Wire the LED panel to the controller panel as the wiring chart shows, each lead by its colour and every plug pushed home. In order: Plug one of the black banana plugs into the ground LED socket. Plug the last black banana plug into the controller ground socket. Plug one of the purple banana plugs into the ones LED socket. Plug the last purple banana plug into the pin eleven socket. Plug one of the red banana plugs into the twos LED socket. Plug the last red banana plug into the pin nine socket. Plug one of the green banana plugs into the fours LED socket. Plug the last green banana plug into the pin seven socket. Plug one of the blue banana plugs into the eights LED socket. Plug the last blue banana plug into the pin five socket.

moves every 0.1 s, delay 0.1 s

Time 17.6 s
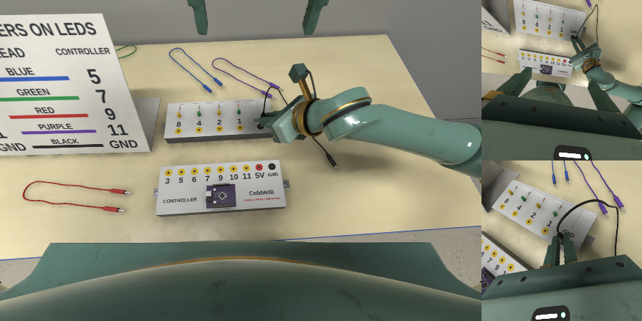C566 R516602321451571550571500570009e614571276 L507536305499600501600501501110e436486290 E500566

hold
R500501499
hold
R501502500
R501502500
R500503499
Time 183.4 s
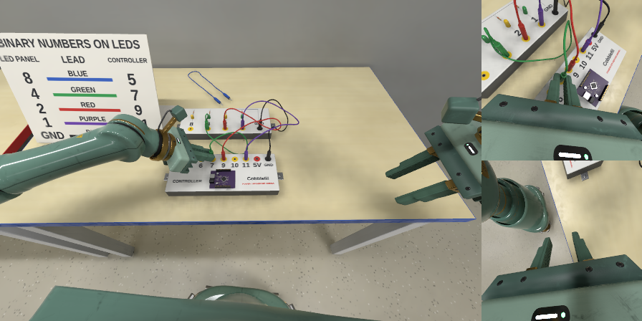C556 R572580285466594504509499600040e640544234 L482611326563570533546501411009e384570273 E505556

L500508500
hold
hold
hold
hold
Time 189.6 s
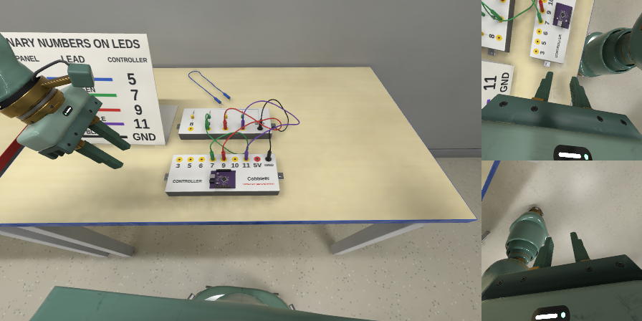C556 R647573236491598481589499453034e618493188 L444579303538592501501501400034e369541257 E505556

B509502522
B513503530
B516504538
B519505545
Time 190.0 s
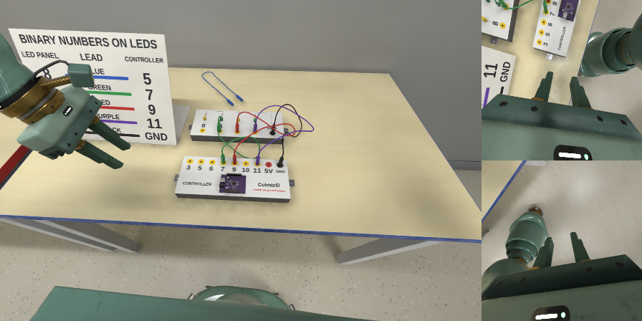C556 R647573236491598481589499454034e618493186 L444579303538592501501501400034e369541258 E505556

B521506552
B524507558
B526508563
B528508567
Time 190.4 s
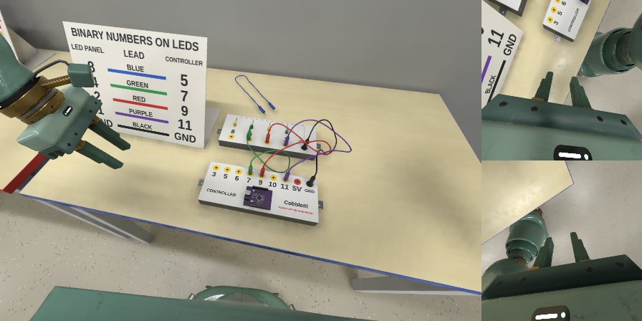C556 R647573236491598481589499454034e618493184 L444579303538592501501501400034e370541259 E505556

B530508571
L500499499 B531509575
B532510577
B533510579
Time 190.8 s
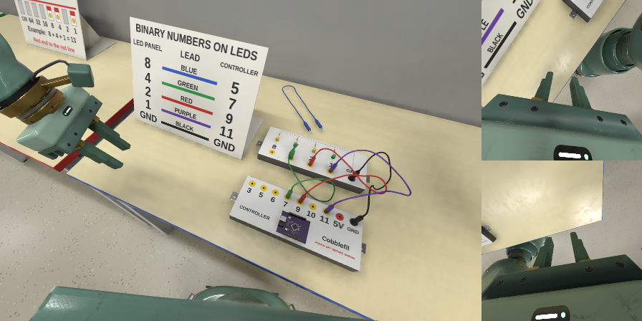C556 R647573236490598480589499454034e618493183 L444579303538592501501500400034e370541259 E505556

B533510580
B533510579
B533510579
B532510578
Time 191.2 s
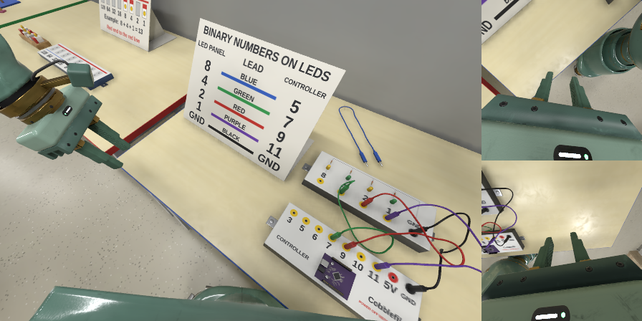C556 R647573236490598480589499454034e618493183 L444579303538592501501501400034e370541259 E505556

B531509575
B530508571
B528508567
B526508563
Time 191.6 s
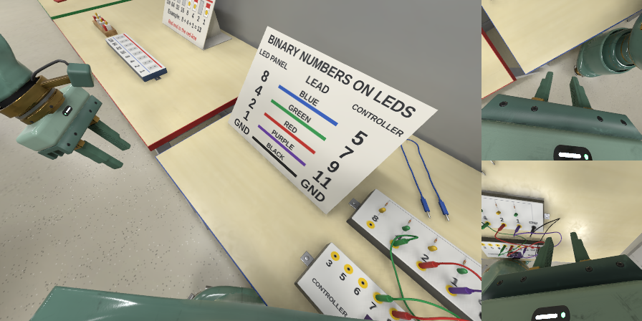C556 R647573236491598480589499454034e618493184 L444579303538592501501500400034e370541258 E505556

B524507558
B522506552
B519505544
B516504538
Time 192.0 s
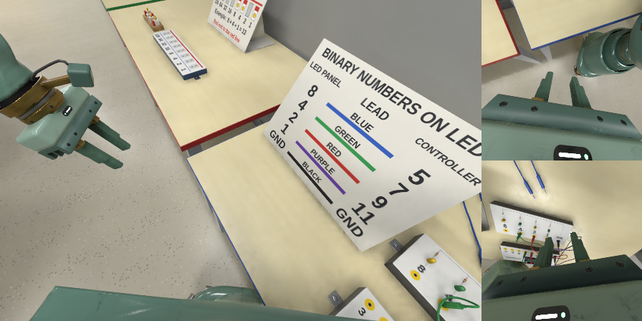C556 R647573236491598480589499454034e618493185 L444579303538592501501500400034e370541258 E505556

B513503531
B510502523
B506502515
hold
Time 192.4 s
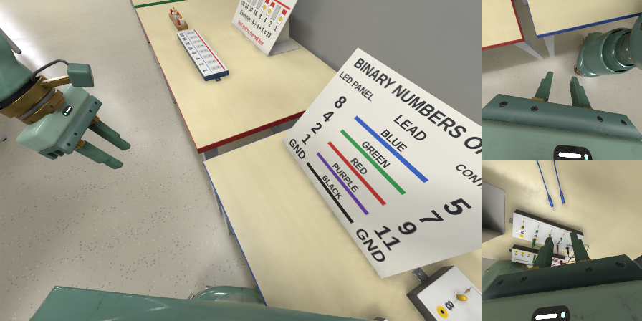C556 R647573236491598480589499454034e619493187 L444579303538592501501500400034e369541257 E505556

hold
hold
hold
hold
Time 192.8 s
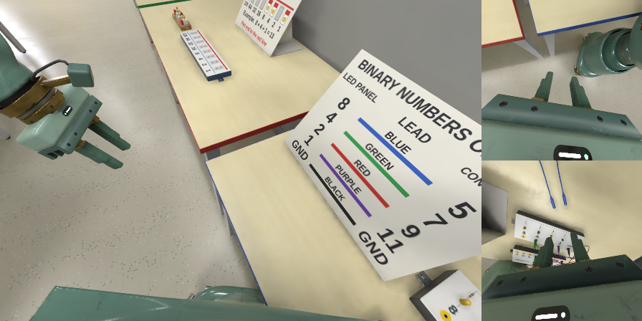C556 R647573236491598480589499454034e618493188 L444579303538592501501500400034e368541257 E505556

hold
hold
hold
E490499
E468498
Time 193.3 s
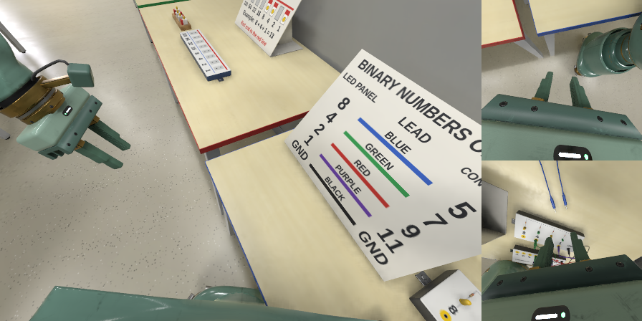C556 R647573236491598480589499454034e619493188 L444579303538592501501500400034e369541257 E505556

E437496
E405494
E377492
E355490
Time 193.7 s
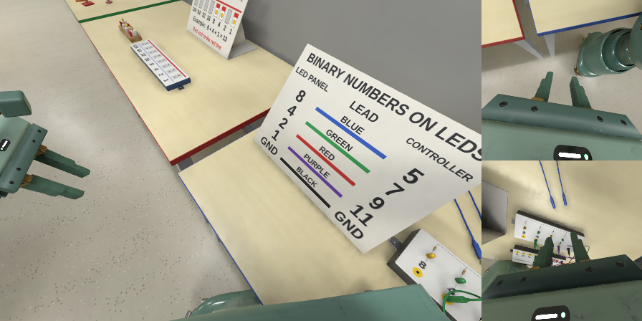C555 R640573274496598479598499479034e626493220 L426580284537592511527500404034e366541220 E489555

E341489
E336488
E341489
E355490
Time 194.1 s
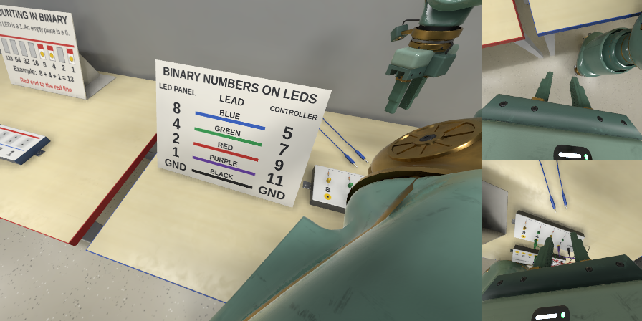C552 R584574348510598481590499543034e606494297 L409581225522592531581500441034e402542137 E452552

E376492
E405493
E439496
hold
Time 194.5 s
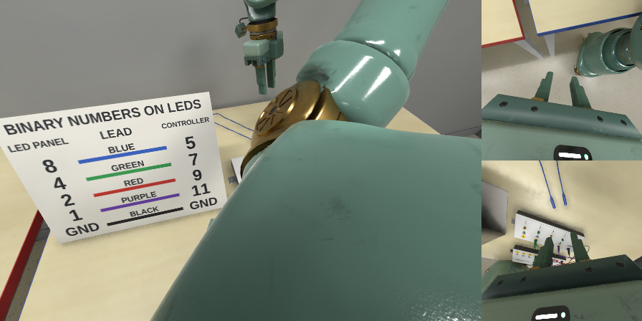C550 R515575372518598488557499582034e559495338 L423581179504592538599500488034e460543099 E422550

hold
hold
hold
hold
hold
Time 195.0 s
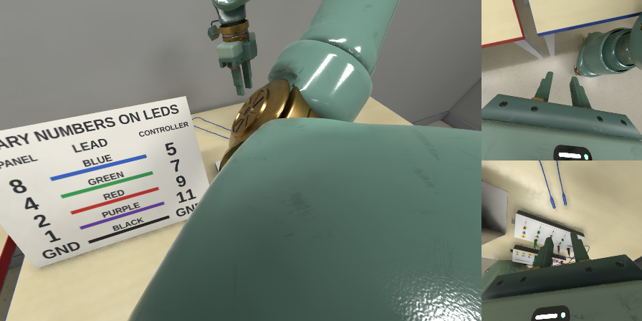C550 R505575373519598490551499586034e551495342 L427581173501592538600500495034e469543096 E418550

R499504499499500499500
R498508498499500498500
R496513498498500497500
R494516497497500496500
R493521497497500494500
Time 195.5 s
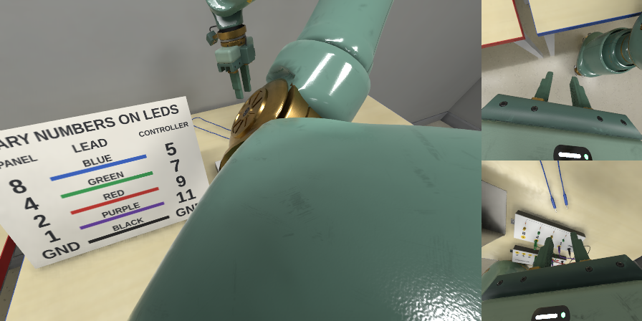C550 R504578372522597488551499586034e549496344 L427581174501592538600500495034e469543096 E418550

R493524497497501494500
R493524498496501494500
R494523498496500494500
R495522498496500493500
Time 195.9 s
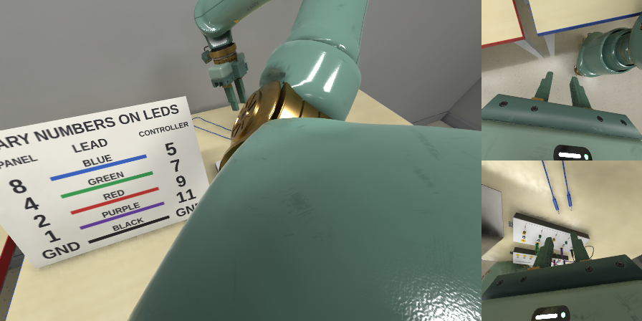C550 R501588371530594482552500585034e541500351 L427581173501592538600500495034e470543096 E418550

R497522497496500493500
R498521498496500494500
R500520499496500493500
R502519499495500492500e486523513
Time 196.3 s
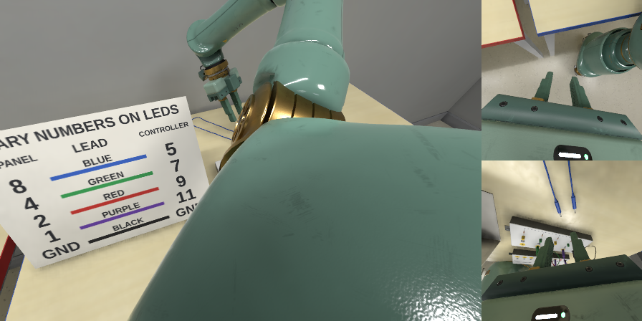C550 R500597370539589477552500586034e533507358 L427581173501592538600500495034e470543096 E418550

R503519499494500490500
R503519499494500490500
R503518498494500490500
R502514498495500491500
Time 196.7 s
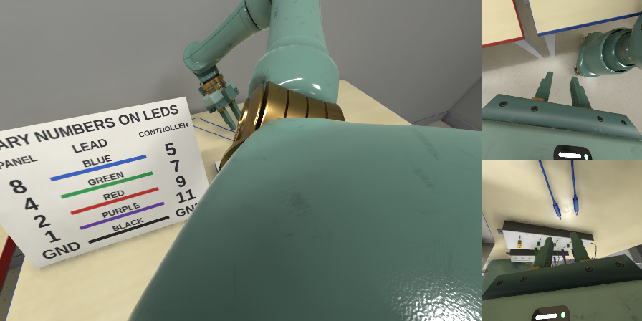C550 R500605370551581470552500585034e526518363 L427582173501592538600500495034e469543096 E418550

R502512499496500492500
R501509499496500494500
R501506499497500496500
R501503500
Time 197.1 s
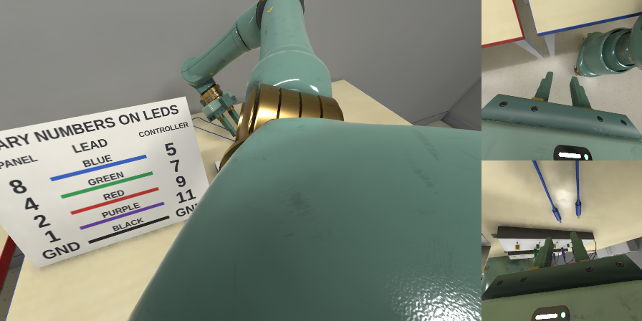C550 R501611369559572464552500585034e522528366 L427582173501592538600500495034e469543096 E418550

hold
hold
hold
R500502499
R499505499500499500500
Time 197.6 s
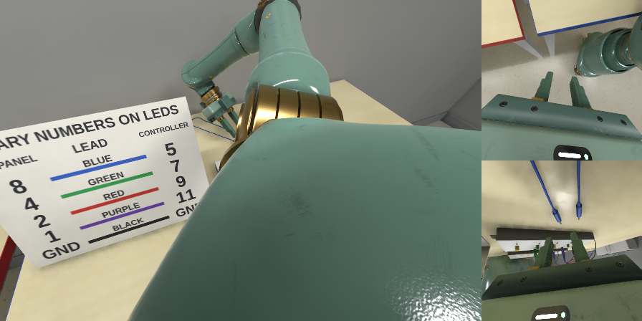C550 R501611369561571463552500585034e521530366 L427582173501592538600500495034e469543096 E418550

R499509500500498500500
R499512501500498500500
R499514500500498500500
R499515500500498500500
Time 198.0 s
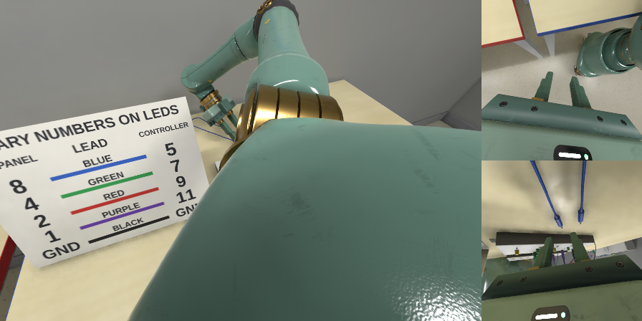C550 R501615369561570464550500586034e521534366 L427582174501592538600500495034e469543096 E418550

R500515500
R501513500
R501509501
R500506501
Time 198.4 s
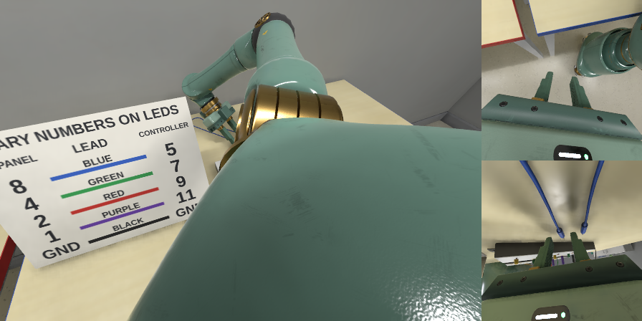C550 R501621369562570465549500587034e520539366 L427582174501592538600500495034e469543096 E418550

R500503501
hold
hold
R501500499500500500466
